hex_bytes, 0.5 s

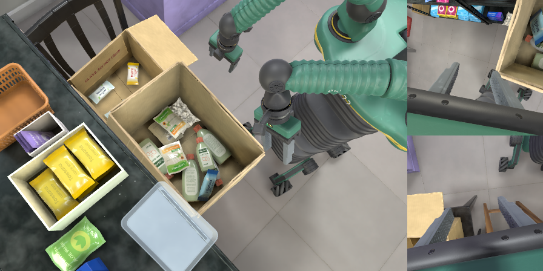R 158 994 588, 5 99 15, 76 6 -65, 84. L 272 786 191, 27 87 -42, -59 49 65, 60. Base. Camera 1816, 9 96 28, 100 -9 0

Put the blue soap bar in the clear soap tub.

86963090383C85E7404ED7E589C73783E7FB7ED9508007FE801
